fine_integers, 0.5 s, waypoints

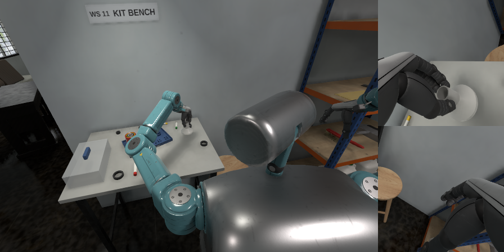R 415 -386 223, 0 0 -100, 100 0 0, 96, tips 15 -12 123, 21 106 124, 4 106 125. L 713 203 109, 1 0 -100, -87 50 -1, 19, tips 16 -28 125, 24 -64 125, 7 -62 125. Base. Camera -119 222 616, 84 -3 -53, -7 -100 -4
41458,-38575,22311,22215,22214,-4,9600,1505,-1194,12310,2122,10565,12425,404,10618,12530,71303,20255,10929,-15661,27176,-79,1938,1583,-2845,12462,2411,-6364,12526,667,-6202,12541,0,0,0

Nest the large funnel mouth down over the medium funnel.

41389,-38586,22352,22226,22230,41,9600,1500,-1190,12311,2122,10560,12426,403,10614,12531,71707,26241,14929,-18433,25427,-74,412,1582,-3541,12264,2318,-6055,12506,631,-6021,12369,34,57,2
